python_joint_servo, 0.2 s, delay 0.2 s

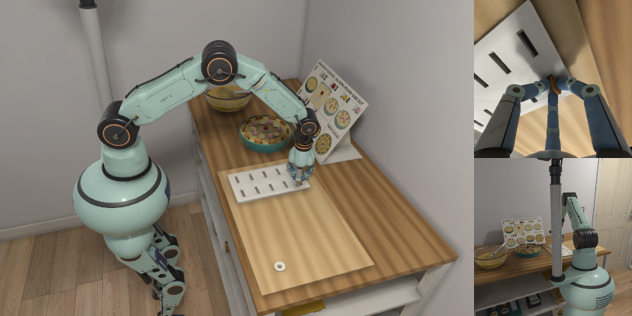R joints 12 49 81 2 46 46, 578 -128 43, 1 0 -100, 51 -86 0, 14, tips 0 -14 147, 14 8 147, -13 8 147. Torso joints 320. Base. Camera 104 -980 921, 21 74 -63, 96 -27 0
arm.servo_j([0.218, 0.847, 1.414, 0.028, 0.803, 0.804])
arm.gripper.move(0.014)
arm.move_thumb(0.000, -0.014, 0.147)
arm.move_index(0.014, 0.008, 0.147)
arm.move_middle(-0.013, 0.008, 0.147)
torso.move(0.320)
base.move(0.000, 0.000, 0.000)

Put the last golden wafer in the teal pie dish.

arm.gripper.move(0.000)
arm.move_thumb(0.000, -0.010, 0.146)
arm.move_index(0.010, 0.005, 0.146)
arm.move_middle(-0.010, 0.005, 0.146)
